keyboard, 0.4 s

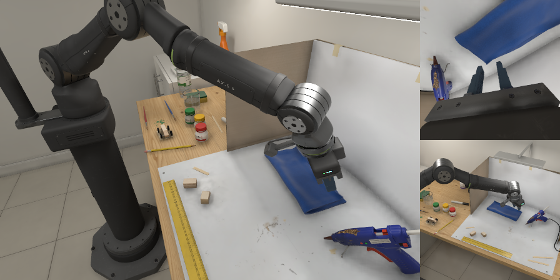R 247 400 390, 43 90 11, 2 -13 99, 31. Camera 472, -4 57 82, 100 6 0

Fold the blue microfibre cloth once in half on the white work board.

> d8 f4 s8 k3 q4 l2
